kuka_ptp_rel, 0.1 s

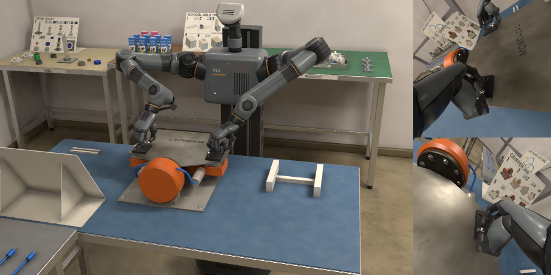R joints 61 90 -72 135 49 -72 90, 532 -261 123, -2 -1 -100, 94 -34 -1, 9, tips 17 28 107, 25 63 109, 6 44 74, -13 40 66. L joints 114 67 -120 124 87 -20 24, 530 55 123, 1 0 -100, -55 84 0, 9, tips 17 -29 107, 25 -64 109, 6 -44 74, -13 -40 66. Torso joints 586. Base. Camera 2228 515 990, -87 -27 -41, -28 96 -3

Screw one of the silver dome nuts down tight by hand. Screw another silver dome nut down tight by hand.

R: PTP_REL {A1 -0.26, A2 1.16, A3 0.20, A4 -0.25, A5 1.27, A6 3.89, A7 -5.24}
R: GRIP(8.4)
L: PTP_REL {A1 -2.67, A2 1.08, A3 1.83, A4 1.50, A5 -10.15, A6 -4.62, A7 13.40}
L: GRIP(9.2)
